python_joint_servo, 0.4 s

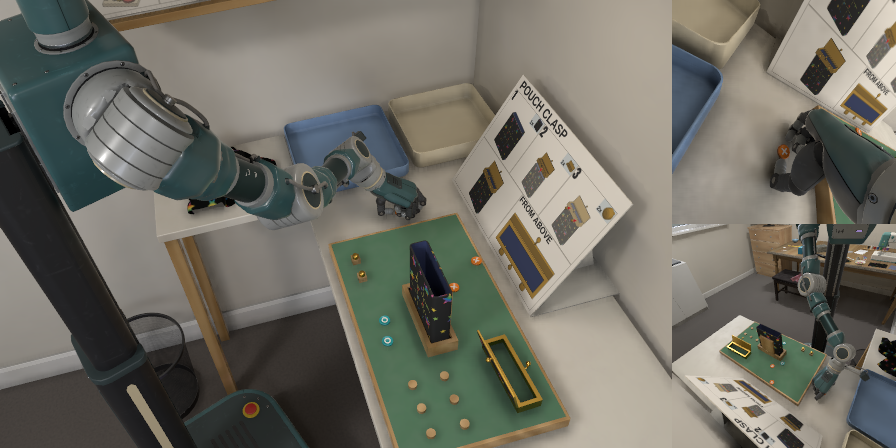R joints 35 -8 -51 34 163 61 -87, 590 10 -5, 0 0 -100, 81 -59 1, 18, tips 17 23 106, 17 70 107, 6 43 74, -10 40 66, -21 39 60. Torso joints 905. Base. Camera -58 -823 1066, 34 61 -72, 82 -57 -9
arm.servo_j([0.613, -0.136, -0.892, 0.602, 2.840, 1.057, -1.526])
arm.gripper.move(0.018)
arm.move_thumb(0.017, 0.023, 0.106)
arm.move_index(0.017, 0.070, 0.107)
arm.move_middle(0.006, 0.043, 0.074)
arm.move_ring(-0.010, 0.040, 0.066)
arm.move_little(-0.021, 0.039, 0.060)
torso.move(0.905)
base.move(0.000, 0.000, 0.000)

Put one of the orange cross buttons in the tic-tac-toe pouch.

arm.servo_j([0.616, -0.141, -0.892, 0.584, 2.841, 1.048, -1.525])
arm.gripper.move(0.011)
arm.move_thumb(0.018, 0.028, 0.106)
arm.move_index(0.018, 0.066, 0.108)
arm.move_middle(0.006, 0.043, 0.075)
